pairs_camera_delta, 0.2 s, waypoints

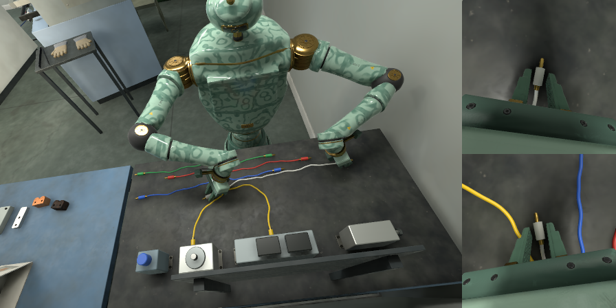R -87 168 861, -36 69 63, -43 -72 55, 26. L 473 27 872, 62 37 69, 13 82 -55, 26. Base. Camera 809, -12 -55 -83

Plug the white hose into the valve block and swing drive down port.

R: position x=+0 y=+0 z=+0 grip=-23 | L: position x=-1 y=+0 z=+0 grip=-26 | base forward=+0 left=+0 turn_left=+0.0
